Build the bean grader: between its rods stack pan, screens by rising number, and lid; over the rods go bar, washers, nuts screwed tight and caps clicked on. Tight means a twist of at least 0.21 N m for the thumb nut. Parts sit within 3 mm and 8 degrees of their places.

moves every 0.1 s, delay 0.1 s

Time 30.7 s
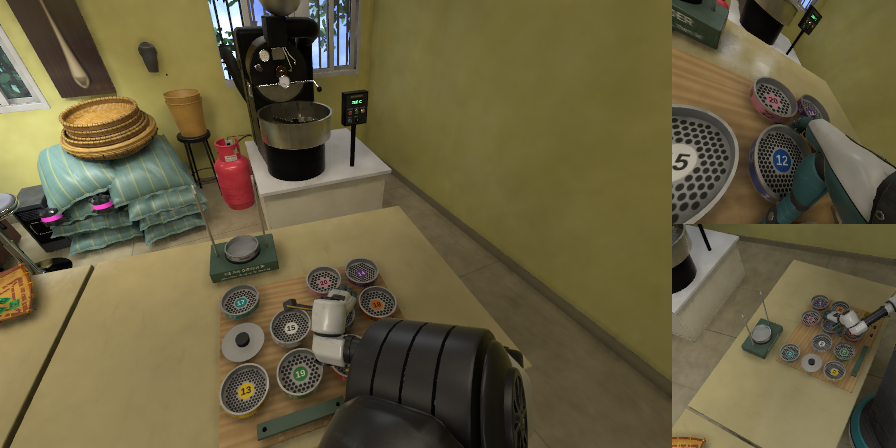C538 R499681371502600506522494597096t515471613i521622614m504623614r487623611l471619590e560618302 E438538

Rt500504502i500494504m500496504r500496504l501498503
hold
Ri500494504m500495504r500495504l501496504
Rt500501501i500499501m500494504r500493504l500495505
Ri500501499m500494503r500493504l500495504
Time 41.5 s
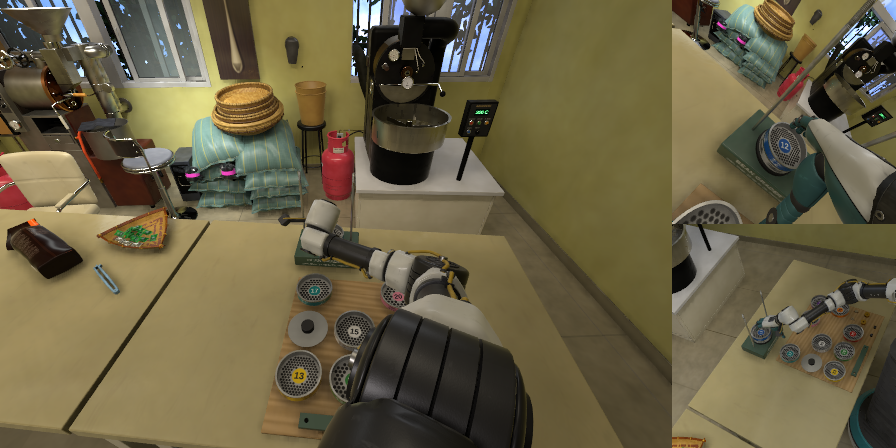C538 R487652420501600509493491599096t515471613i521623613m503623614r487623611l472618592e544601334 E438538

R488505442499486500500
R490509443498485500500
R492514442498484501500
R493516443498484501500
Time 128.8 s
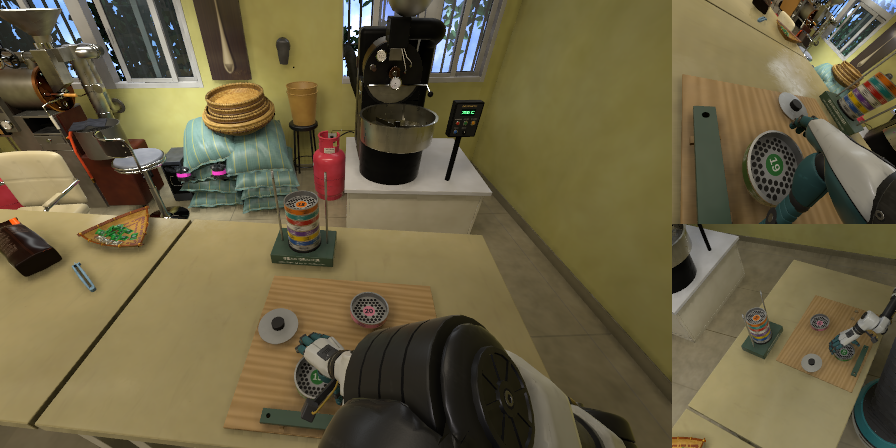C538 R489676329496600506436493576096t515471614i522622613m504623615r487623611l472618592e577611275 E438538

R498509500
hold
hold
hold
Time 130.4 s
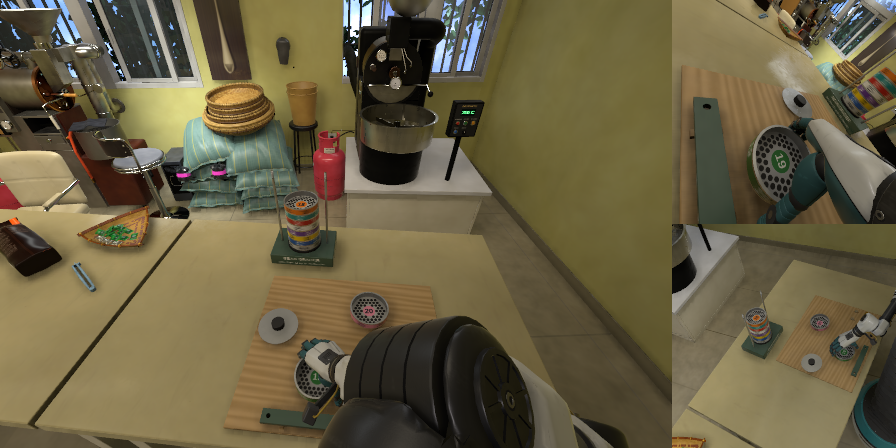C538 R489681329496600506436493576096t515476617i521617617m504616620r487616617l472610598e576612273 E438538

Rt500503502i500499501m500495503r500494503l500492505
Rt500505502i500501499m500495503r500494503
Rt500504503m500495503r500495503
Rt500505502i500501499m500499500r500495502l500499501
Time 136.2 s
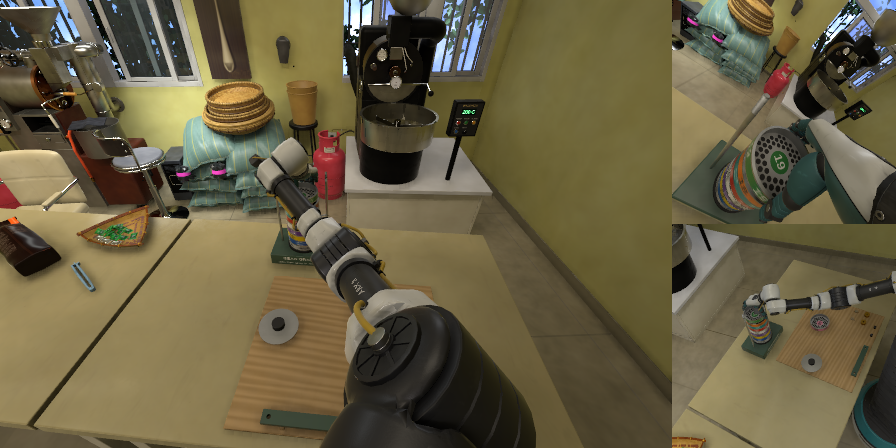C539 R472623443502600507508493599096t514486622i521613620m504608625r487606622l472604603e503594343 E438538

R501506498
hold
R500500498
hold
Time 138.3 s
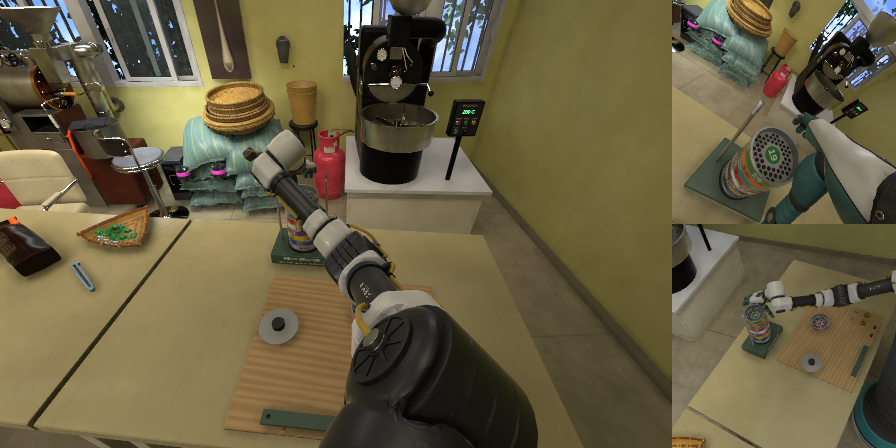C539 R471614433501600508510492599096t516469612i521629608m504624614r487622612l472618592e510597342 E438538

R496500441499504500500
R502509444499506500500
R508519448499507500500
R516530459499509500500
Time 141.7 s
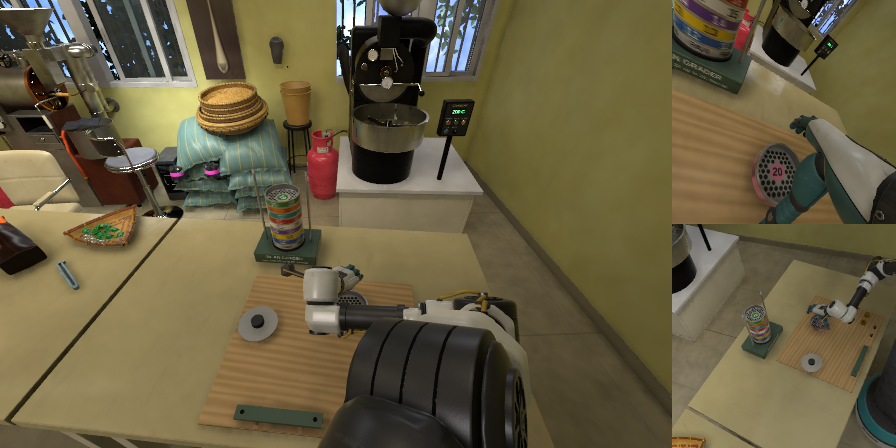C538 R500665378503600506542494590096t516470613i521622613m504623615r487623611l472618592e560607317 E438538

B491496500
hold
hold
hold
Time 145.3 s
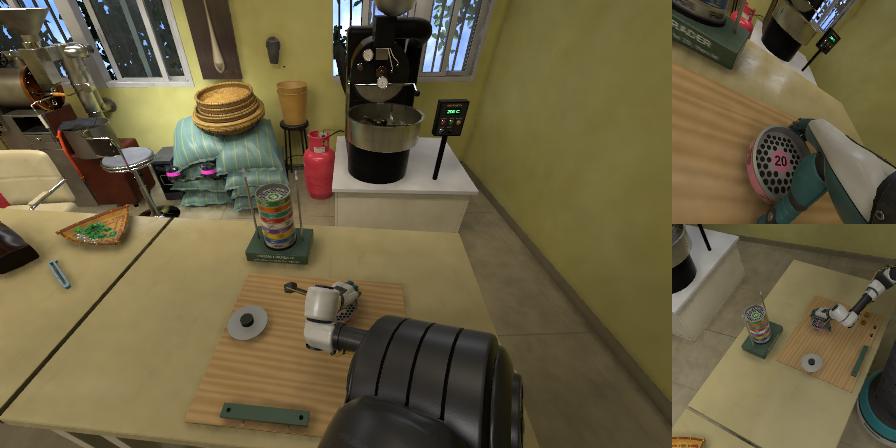C538 R501681378504600506542493590096t515477617i521616618m504614621r487615617l472606601e554620306 E438538

Rt500504503m500496503r500495503l500496502
Rt500504502m500495502r500495503l500497502
Rt500503502m499500500r500494502l500501500
Rt500506503r500494501l500501500
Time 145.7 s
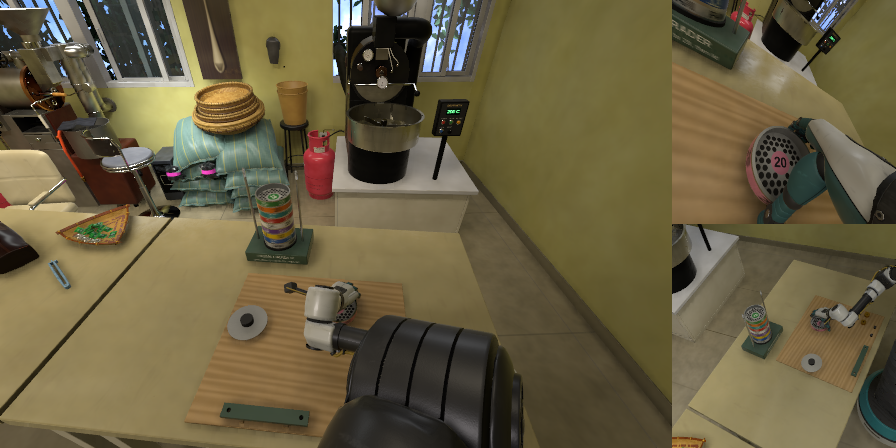C538 R501681378504600506542493590096t515481620i521618617m504609624r487609621l472602604e554620306 E438538

Rm500502499r500495501l501497501
Rt500504501i500499501m500498501r500503499l500503498
Rt500509502i500496502m500495502
Rt500514503i500493503m500492502r500502500
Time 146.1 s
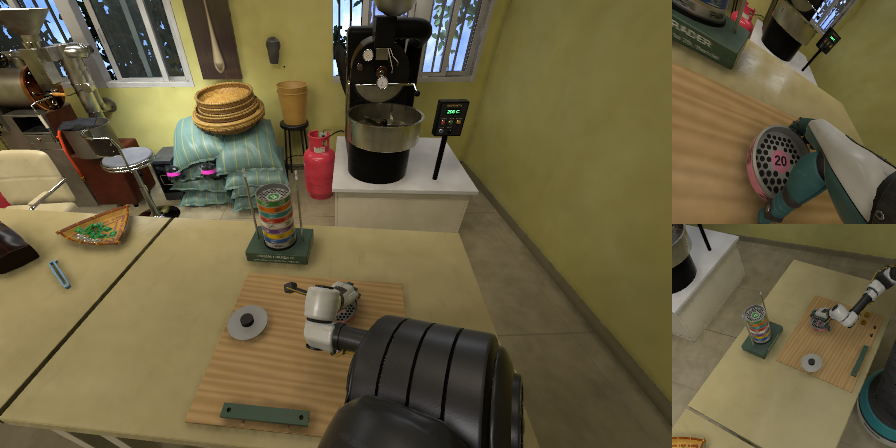C538 R501681378503600506542493590096t515484621i521617617m504611623r487607621l472603603e554620306 E438538

hold
Rt500512503i500494503m500491502
R499498500r500498501l500499500
R499491500r500498501
R499483499m501491501r500498501
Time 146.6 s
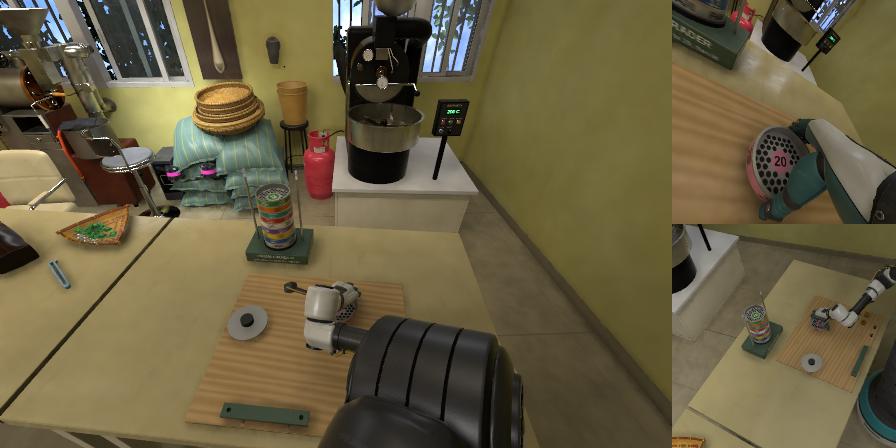C538 R501680378504600506542493590096t515488622i521614619m503610624r487608621l472605601e554620306 E438538

R498472499t499511502
R498465499
R498468500
R498475500
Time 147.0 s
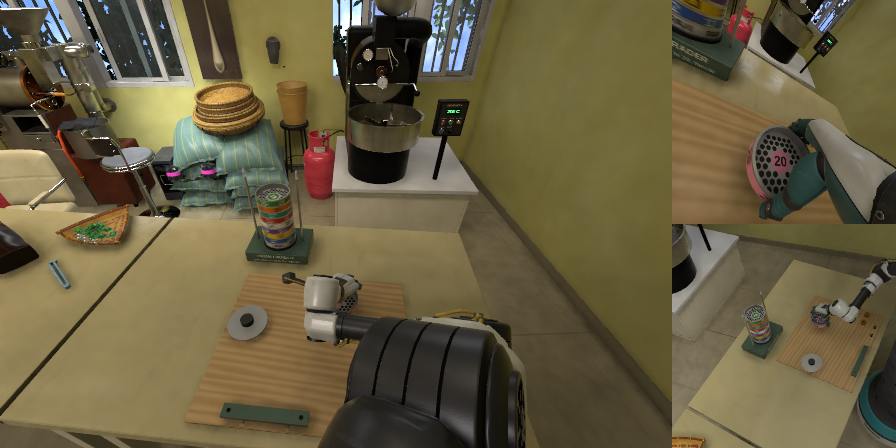C538 R501670378503600506542493590096t515489622i521615619m504610624r487606622l472604601e559613312 E438538

R499487499
R499494499
hold
Rt499509502i499493503m501489502r500498500
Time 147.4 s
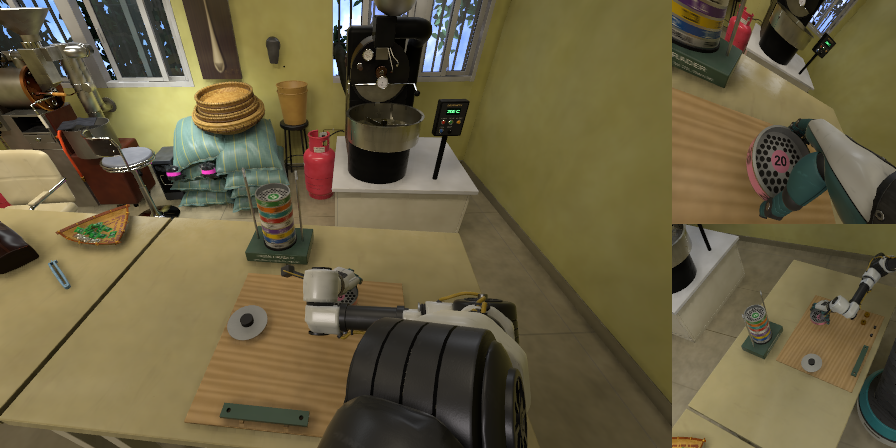C538 R501665377504600506542493590096t515490623i521615619m504611624r487606622l472604601e561607317 E438538

hold
B503501500
B512504500
B524509500
Ri499493502r501500500 B533512500
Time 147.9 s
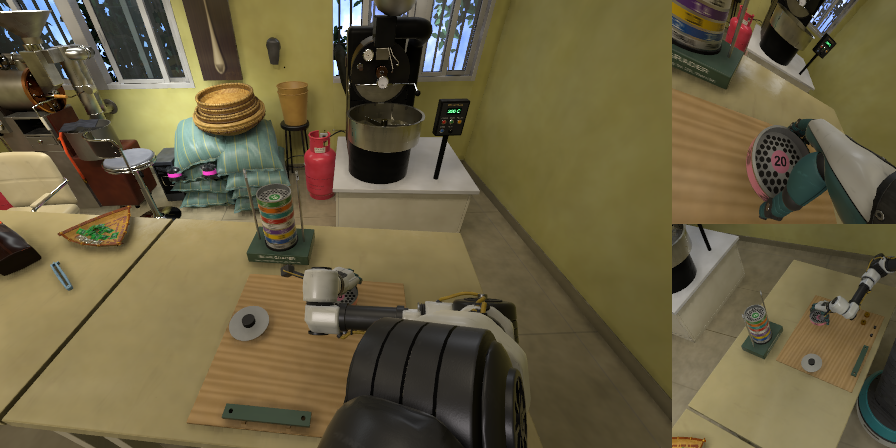C538 R499665378503600506542493590096t515489622i521615619m504610624r487605622l472604601e560607317 E438538

B537514500
B536513500
B530511500
B519507500
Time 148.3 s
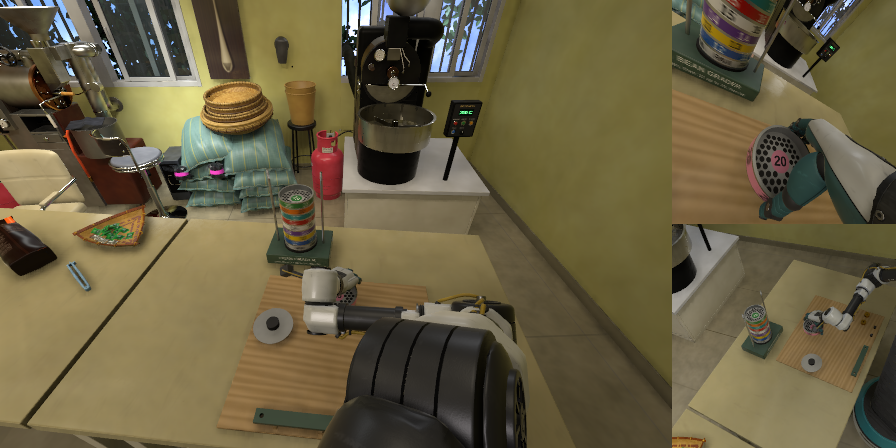C538 R501665377504600506542493590096t515489622i521614619m504610624r488606622l472604601e564608316 E438538

R505498499
hold
hold
Rt498509502i499495502m500490501r500499501
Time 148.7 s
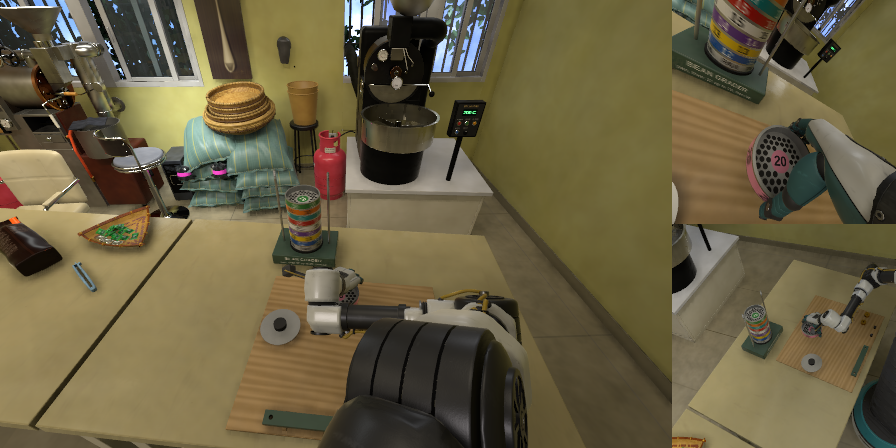C538 R502666377504600506542493590096t515489622i521614619m504610624r488606622l472604601e563606317 E438538

hold
hold
Rr500497500
hold
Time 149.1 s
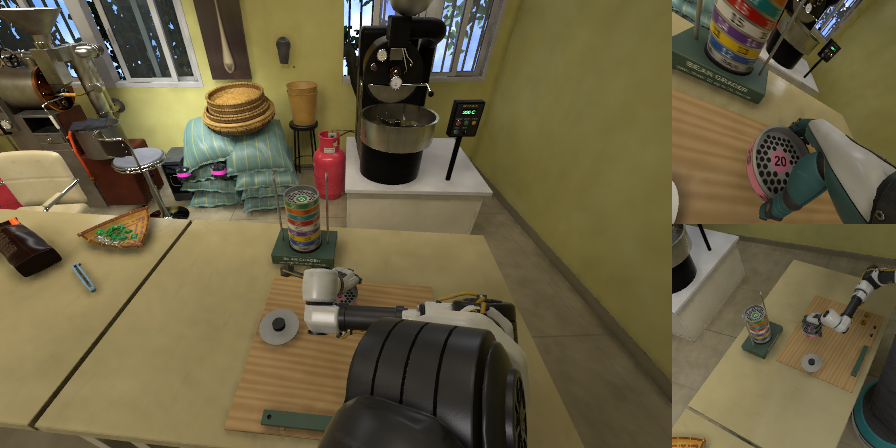C538 R501665377504600506542493590096t515488622i521614619m504610624r488606622l472604601e561608317 E438538

hold
R495491505r501500500
R489481511500499500500
R482470519500498500500
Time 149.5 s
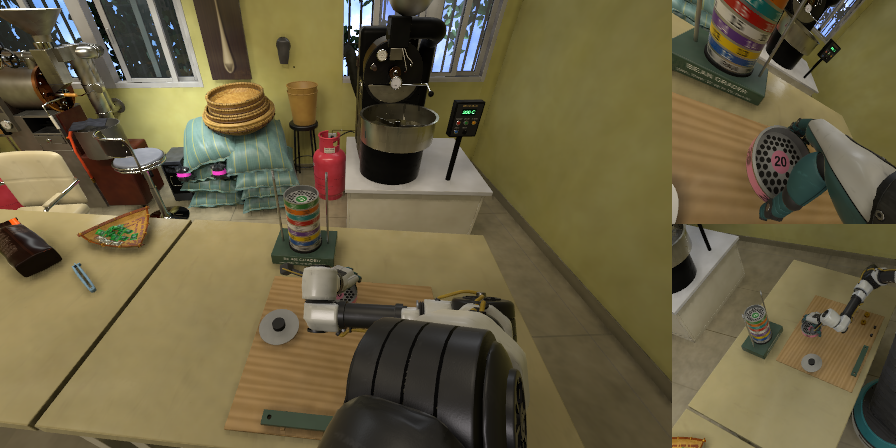C538 R499664379503600506542493590096t515488622i521614619m504610624r488605622l472604601e560607318 E438538

R477462525500497500500
R473457529500497500500r500498501
R473455530500497500500
R472455529501496500500
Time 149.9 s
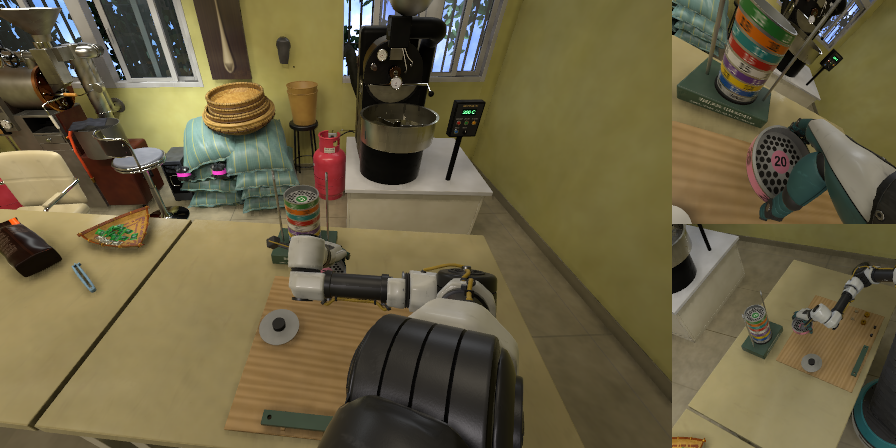C538 R491649389503600506539494592096t515488622i521614619m504610624r488605622l472604601e555601327 E438538

R472455527501495500500
R471455524500495500500
R470454523500495500500
R471454525501495500500
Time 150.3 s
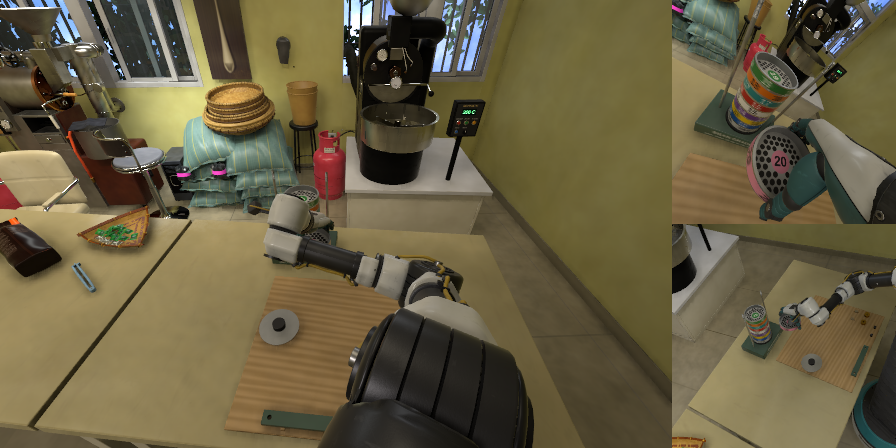C538 R480632400502600506533494594096t515488622i521614619m504610624r487605622l472604601e542604333 E438538

R473456530501495500500
R480461538501495500500
R488467545501495500500
R498476551501496500500
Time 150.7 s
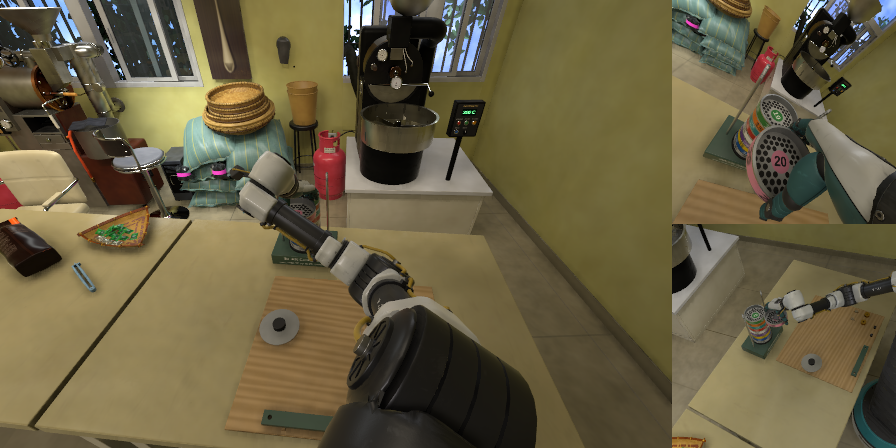C538 R471616413502600506526494596096t515488622i521614619m504610624r487605622l472604601e521605337 E438538

R504483554
R507491553501499500500
R506497548
R504505533
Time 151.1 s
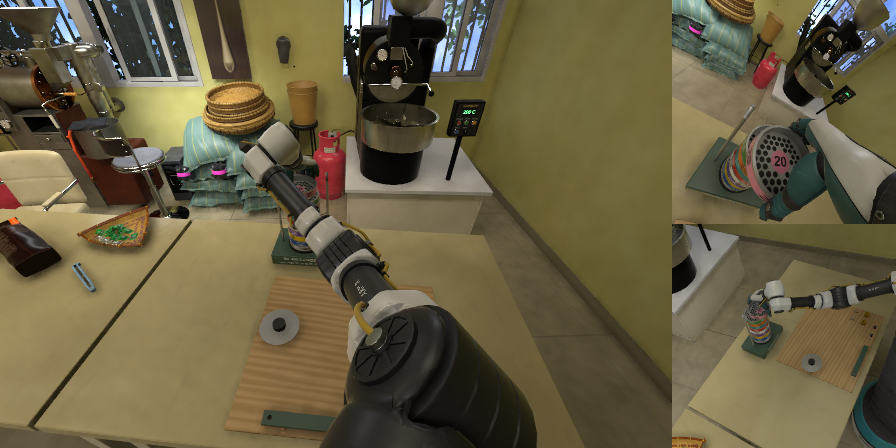C539 R472611435502600505523495597096t515488622i521614619m504610624r487605622l472604601e505595342 E438538

R503511518502500500500
R502510505
R502504500
Rt500509502i499495502m501491502r500497501
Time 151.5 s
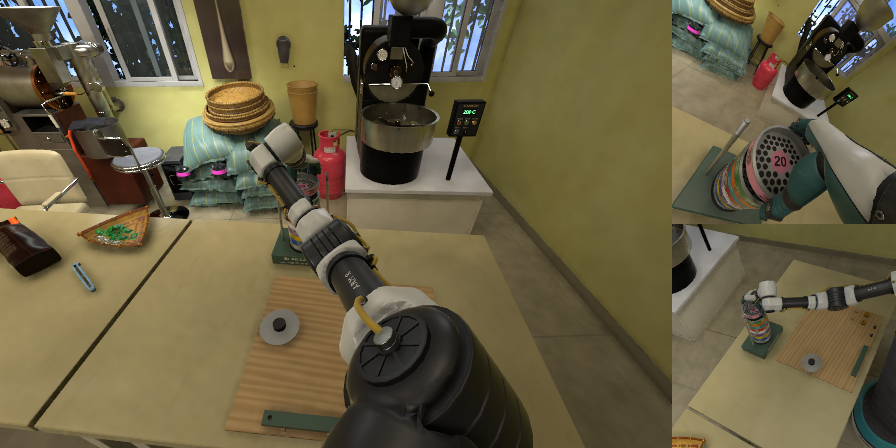C539 R473614442502600506523494597096t515488622i521614619m504610624r487605622l472604601e499590344 E438538

hold
hold
hold
hold
R502497497
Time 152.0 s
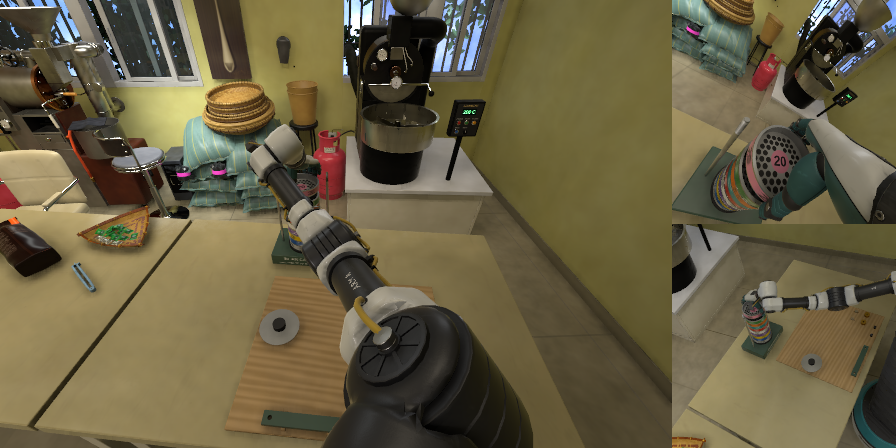C539 R473615442502600506523493597096t516489622i521614619m504610625r487605623l472604601e499590344 E438538

hold
Rt497508502m501490501r501498500
hold
hold
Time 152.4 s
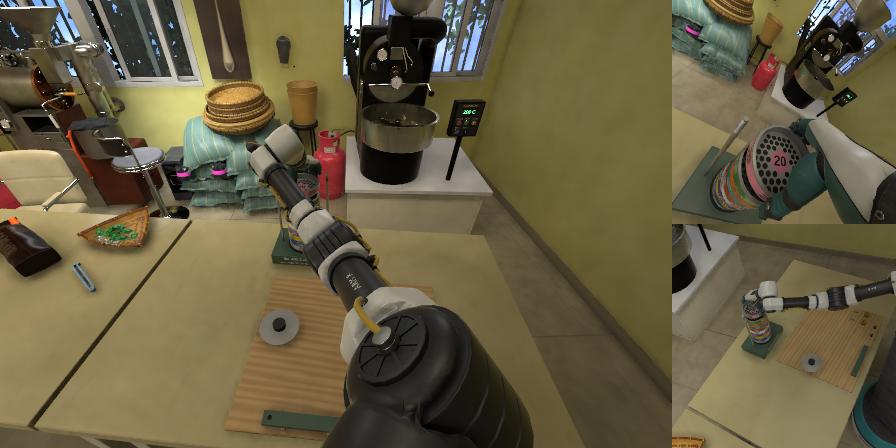C539 R473615442502600506523493597096t516488622i521614619m504610624r487605623l472604601e499591344 E438538

R500502497
R499507497500500499500
R500509497
R500508497
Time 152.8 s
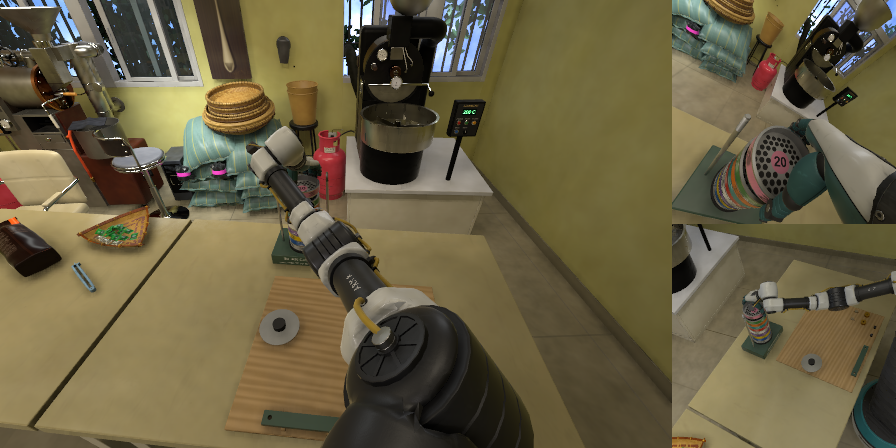C539 R473616442502600506523493597096t514487622i521614619m504609624r487604622l472604601e499591343 E438538

R501507497
R501506498
R501503498
R501500498t500510502i499496501m501492501r500499500
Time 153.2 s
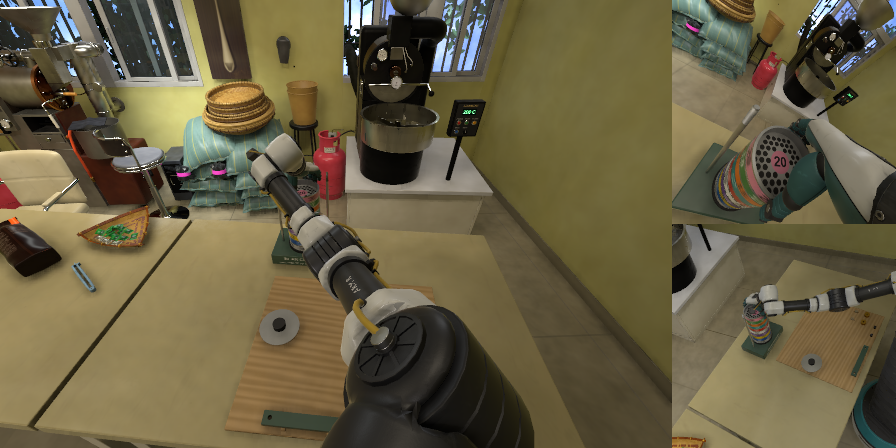C539 R473620442503600506523493597096t514487622i521614619m504609624r488604622l472604601e500593343 E438538

hold
R501500498500500500500
hold
Rm501490502
Rt500504501i499497501m500495501
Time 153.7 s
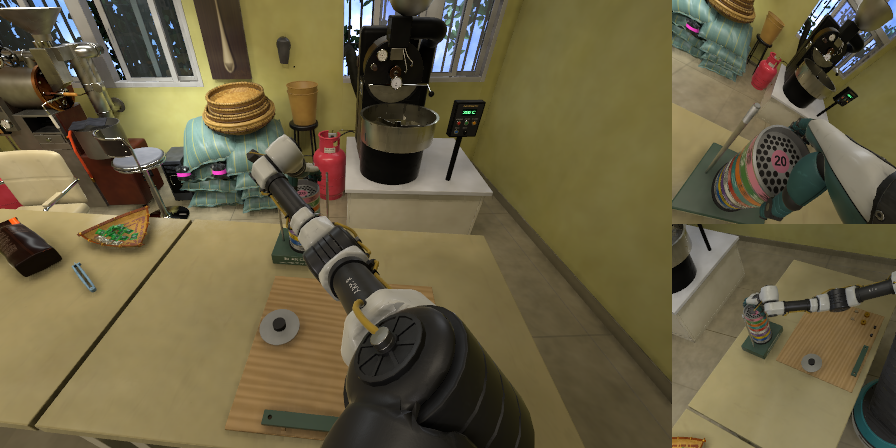C538 R473620442503600507523493597096t515489622i521614618m504610624r487605622l472604601e500593343 E438538

Rt499500500i500499500m500499500r500499500
Rt500498499i500502499m500502499r500502499l500502499
Rt500495497i500504497m500504497r500505498l500505497
R501494498t500491496i500512491m500510492r500517490l499512491
R500483498t501483490i500512490m500511491r500513492l500512491
R499471491t502487494i500506496
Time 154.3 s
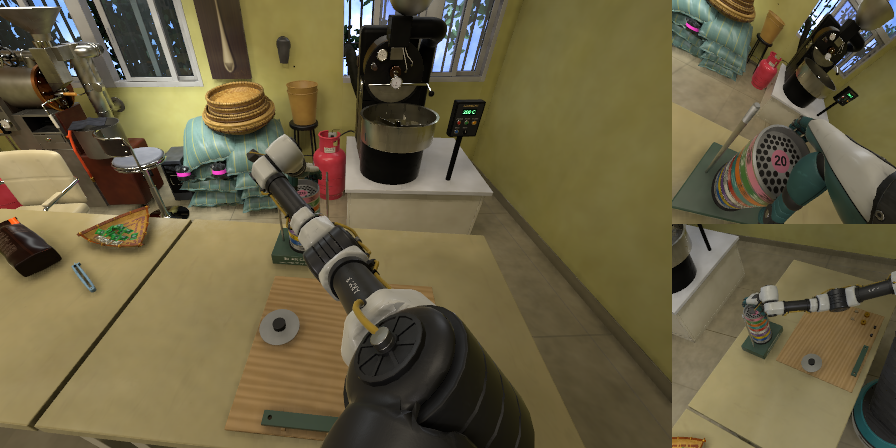C539 R473620442503600506523493597096t515482619i521622613m504617619r487616617l471612596e500593342 E438538

R496465477500499500500t501493495i500498502m500503497r500505496l500504496
R493469462499498500500t499497498i500495505m500501500
R490478450499498501500
R488489442498498501500
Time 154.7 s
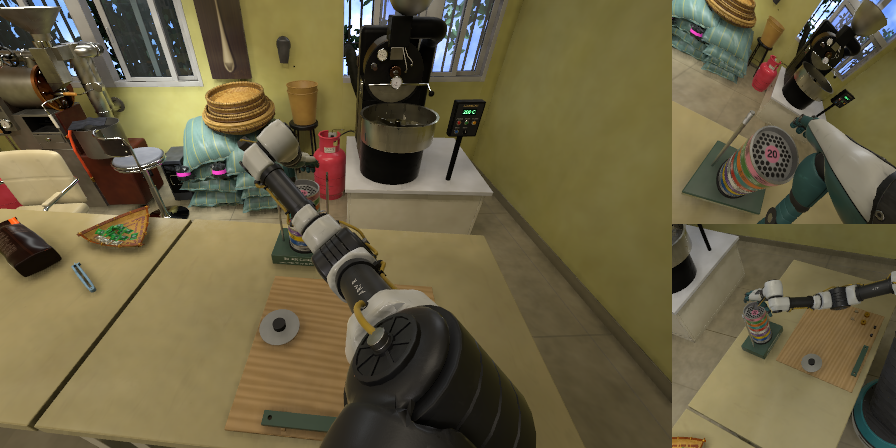C539 R470608432503600507521493597096t516471614i521623613m504623614r487623611l471619590e504594343 E438538

R488499440498497500500
R488509441498497500500
R490518444498497500500
R491527448498497501500
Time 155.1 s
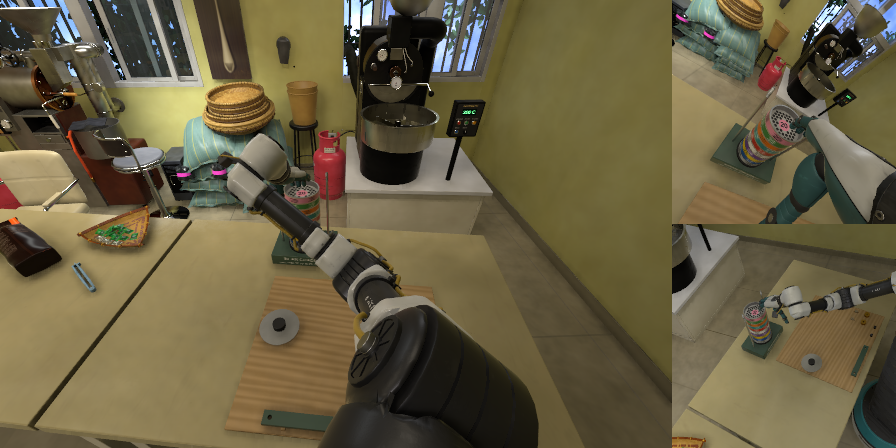C538 R466609409502600506518494598096t515471613i521622614m504623615r487623611l471619590e513603338 E438538

R492535453
R493542458498498500500
R494546462498498500500
R495549465498497500500
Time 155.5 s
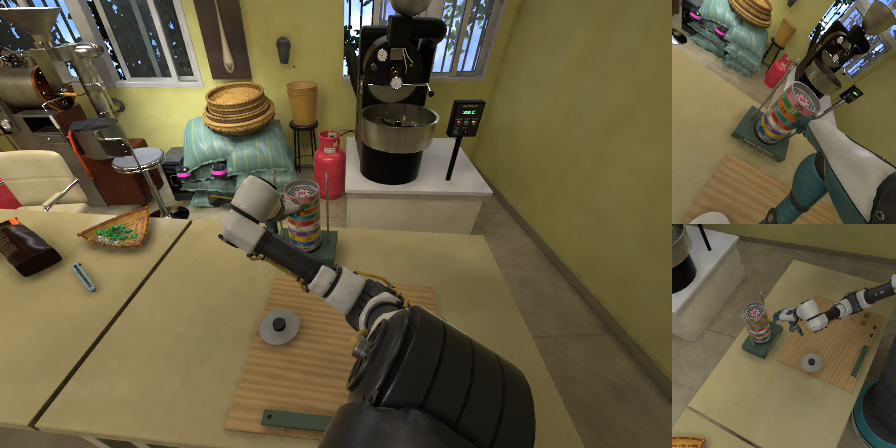C538 R463621394501600505515495599096t515471613i521622614m504623615r487623611l471619590e519614329 E438538

R495549466
R495549467499498500500
R495548467499498501500
R496548468499498501500
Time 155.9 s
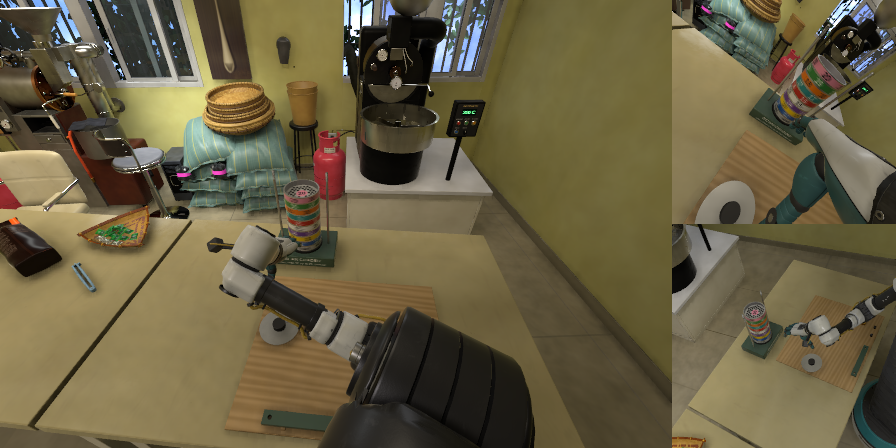C538 R461644379501600503512497599096t515471613i521622614m504623615r487623611l471619590e521626314 E438538

R496547469498498501500
R497541473498498500500
R497530479
R498518486499499500500
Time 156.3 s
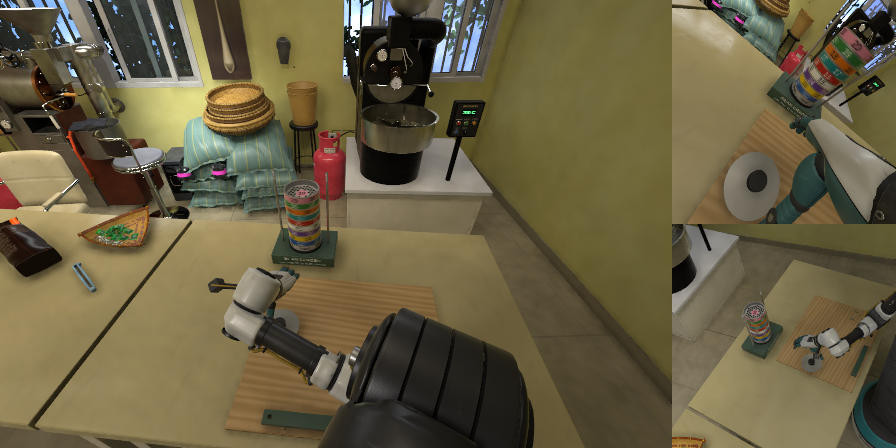C538 R460662368500600501509499600096t515471613i521622614m504623615r487623611l471619590e522633299 E438538

hold
hold
hold
hold
hold
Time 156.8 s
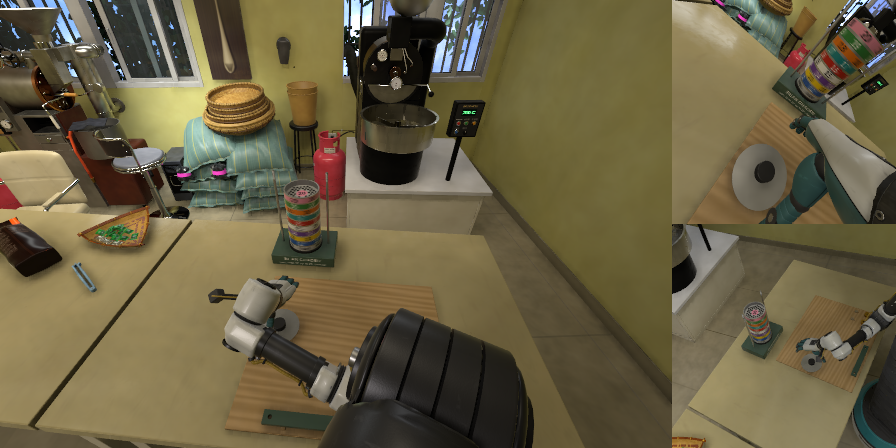C538 R460665365500600500509500600096t515471613i521622614m504623615r487623611l471619590e522634294 E438538

R499499499
R498499500
hold
hold
hold
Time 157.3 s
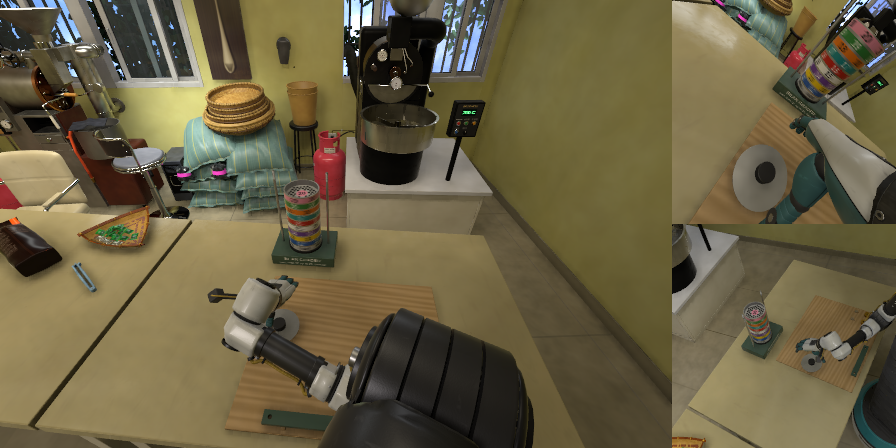C538 R459665365500600500509500600096t515471613i521622614m504623615r487623611l471619590e521634295 E438538

hold
Rt500502501i500498502m500499501r500498501l500500501
Rt501506505i501493506m501495504r500480506l500494506
Rt501511507i502489508m502489507r501436496l503463516
Rt498514508i503488508m502485509r502423470l507429501
Rt500511506i502489506m502488507r502442452l507428469
Rl505457455
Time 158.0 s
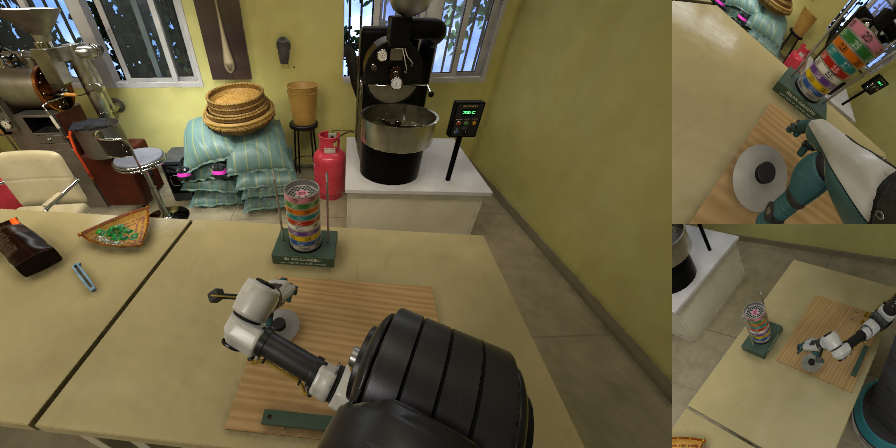C538 R459665365500600500509500600096t516481620i523613621m505614621r488564608l474582606e521634295 E438538

Rt501503501r501495481l502488469
Rr501499494
R499500499t499506502i500494501m500493500r501499497l500501496
R500507498t499517502i500488501m500488500
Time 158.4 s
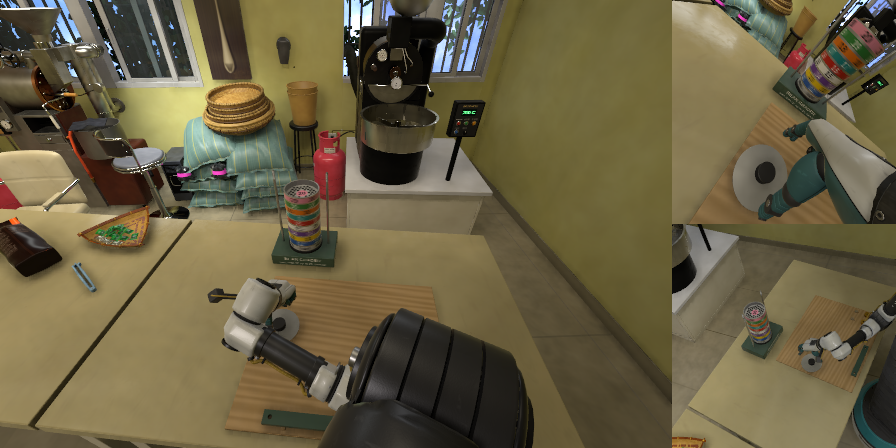C538 R459665365500600500509500600096t516488623i524605625m507607625r490540568l479538563e521634294 E438538

R500515497i500489500m500488500r500500499
R501521496m500488500
R500521497t500507499i500493499m500488500
R500520498t500508499i500490500m500488500
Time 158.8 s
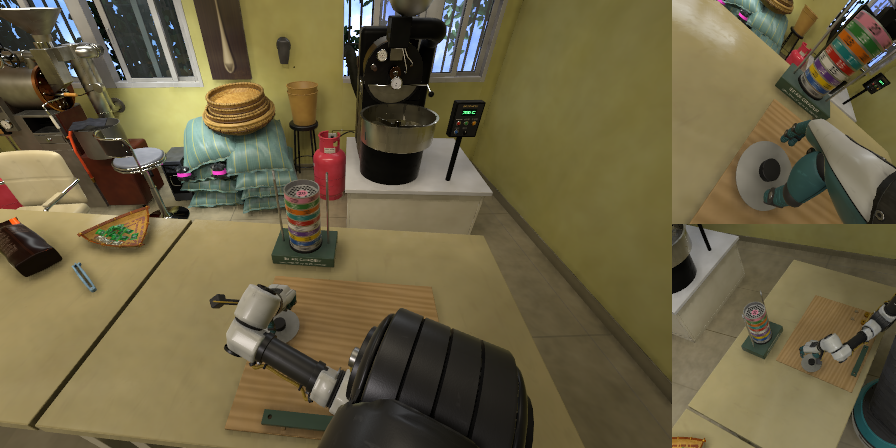C538 R459669365500600500509500600075t515503625i524592626m506595625r490540566l478540560e522635292 E438538

R500517499t500505500i500495500m500498500r500500499l501500499
R500510499t500503500i500497500m500496500r500500499
Rt501507500i500497500m500496500
Rt501517498i499491499m500489498r500500498l500500498
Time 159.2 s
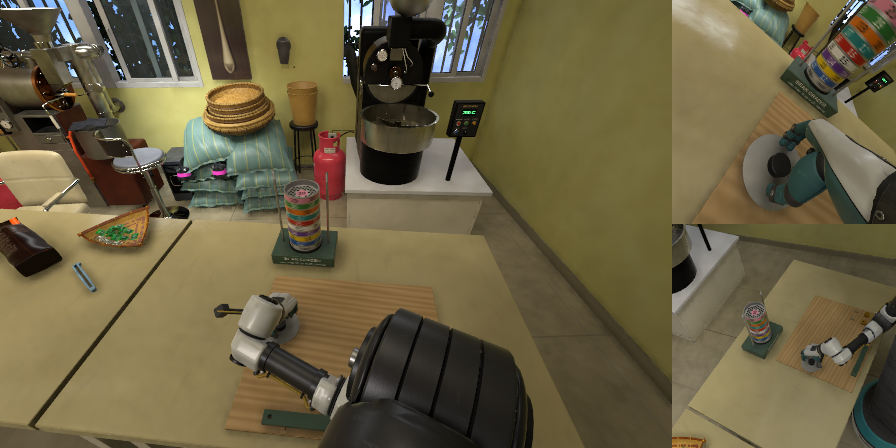C538 R459678364500600500509500600060t515510625i524585625m506585625r490540566l479540560e522635291 E438538

Rt500504500i500497500m500497500r500500501l500499500
Rt500495500i500501500m500502500r500500501
R500498499499500500500t499501501i500496501m500497501
Rt500503500i500495500
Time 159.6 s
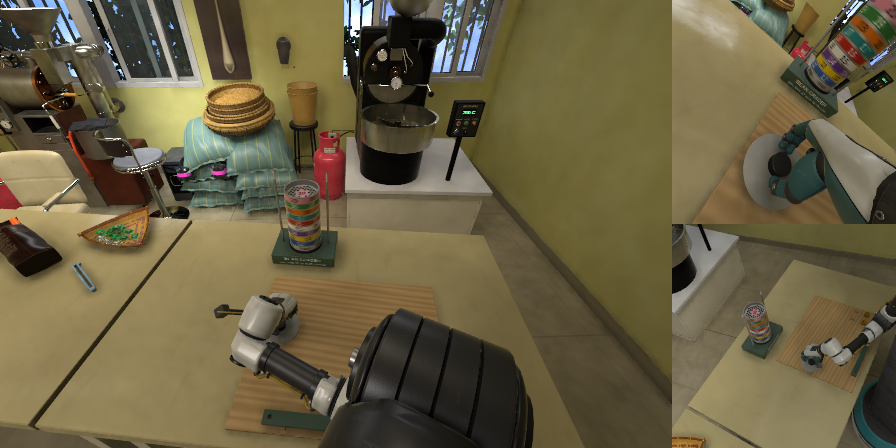C538 R459678364500600500509500600043t515520624i523579625m506578625r490540565l479539559e522635291 E438538

Rt500505500m500495500
Rt500505500i500494500m500495500
Rm500495500
Rt500504500i500495500m500495500
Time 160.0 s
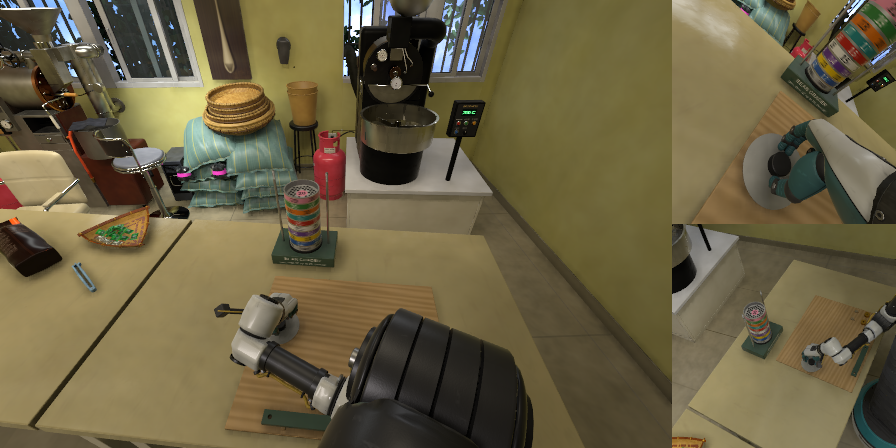C538 R460678364500600499509501600038t515521625i523574625m506574625r490540566l479539559e522635291 E438538

Rt500499500i500494500m500495500
Rt500499500i500494500m500499500
Rt500502500i500499500
Rt501512498i500498499m500497499r500500499l500501499
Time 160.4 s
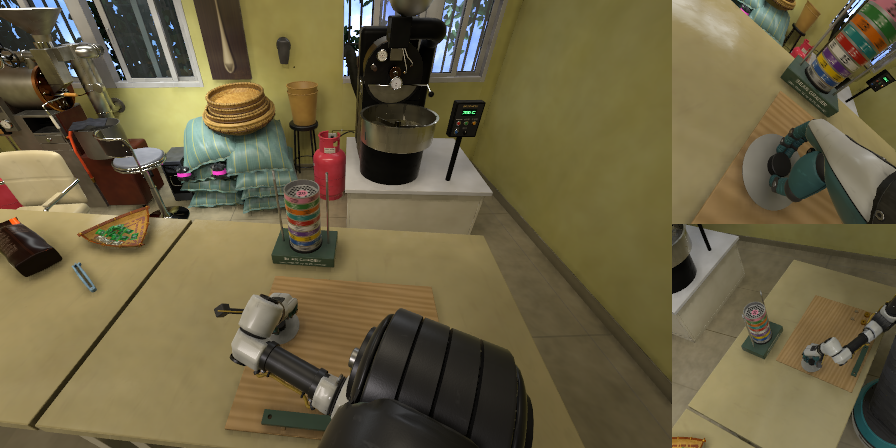C538 R459678364500600499509501600032t515521625i524568626m506569626r490540566l479539559e522635291 E438538

Rt502520495i499495498m500493497r500500497l500500498
Rt501517496l501500497
Rt501516496i499491498m499491497r500500497l501501497
R500497499t501516496r500500497l501501497
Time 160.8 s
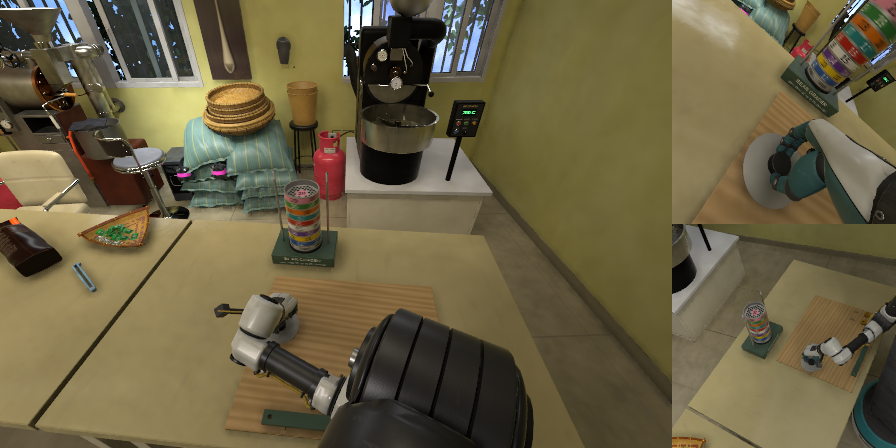C538 R460678364500600499509501600029t515525624i524569626m507569625r490540564l479539558e522635291 E438538

R500488499t501517496i499490498r500500497
R500477500r500500497l500500498
R500462503t501518495m500491497r500500497l500500498
R501452507t502519494i499490497l500500498
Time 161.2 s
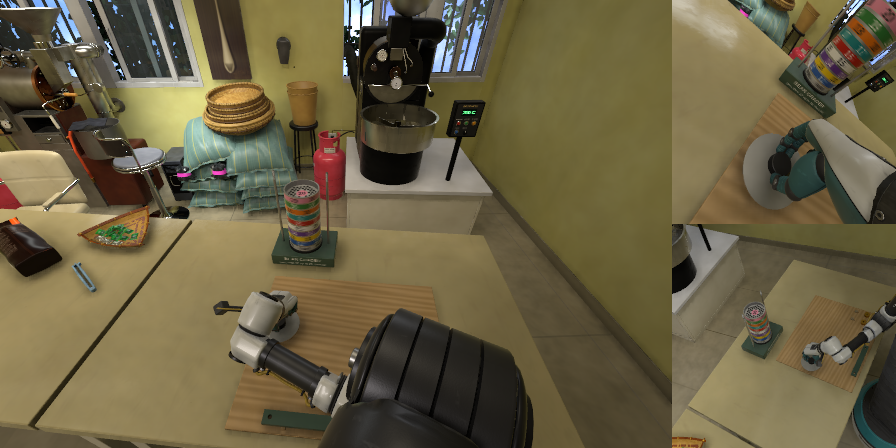C538 R460674364500600499509501600029t515525624i524568626m506569625r490540560l479540554e522635292 E438538

R503448517500501500500t502522494i499489497m500490497r500501498l500501498
R504451527500501500500m500489497
R504453535i498489497l500501499
R504454536m500489496r499501499l500501499
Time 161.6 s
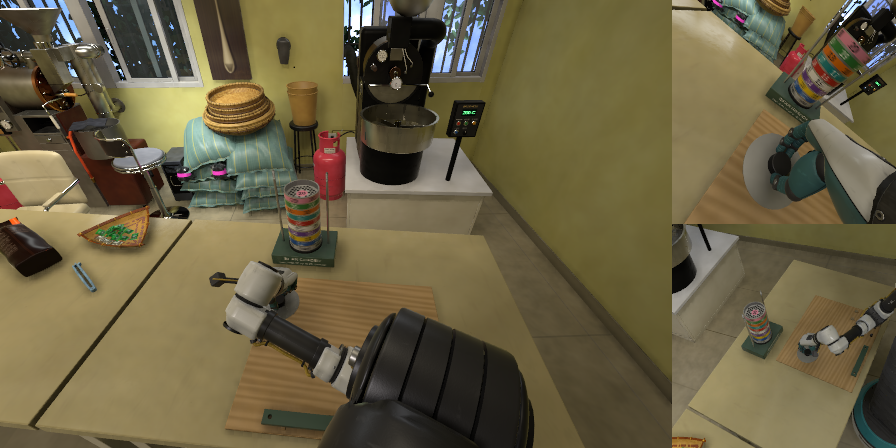C538 R461655371500600500510500600028t515525624i524568625m506568625r491540558l479541552e523631304 E438538

R504453536
R505452535500499500500
R506452534t502522493r500501499
R507452534
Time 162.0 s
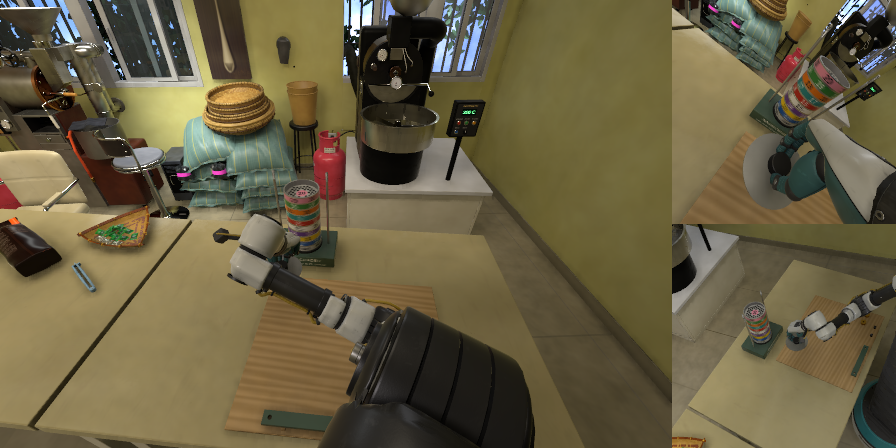C538 R463638385500600499509501600028t515525624i524568625m506568625r490541557l478542551e525620322 E438538

R507453534501499500500
R507453535
R507455537
R507457540500499500500
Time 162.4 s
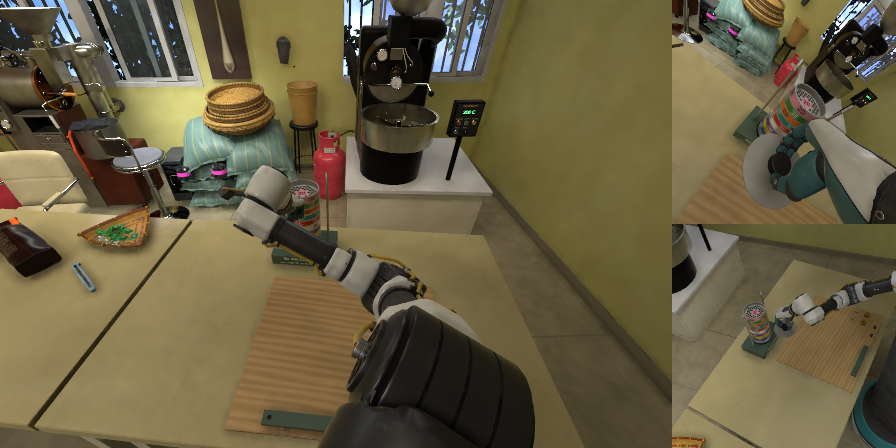C538 R466620400500600500508500600028t515525624i524568625m506568625r490542556l478542551e526606336 E438538

R508462543
R509469546501500500500
R510479550501502500500
R510487553
